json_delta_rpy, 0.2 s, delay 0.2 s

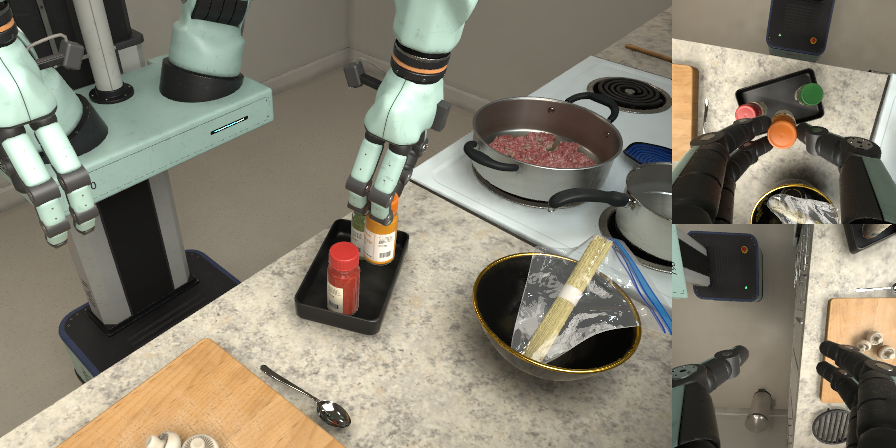R 491 -328 219, 0 0 -100, 100 -2 0, 91, tips 0 -58 176, 15 56 178, -15 56 178. L 703 0 161, -14 -4 -99, -23 97 -1, 29, tips 0 26 176, 15 -25 178, -15 -25 178. Camera 1070 -474 597, -54 56 -63, 72 69 1

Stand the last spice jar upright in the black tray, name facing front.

{"left": {"position": {"x": -9.1, "y": -4.5, "z": 0.4}, "rotation": {"roll": 0.0, "pitch": 0.1, "yaw": -16.7}, "grip": 0.09, "thumb": {"thumb_x": 0.0, "thumb_y": 1.1, "thumb_z": 1.0}}}
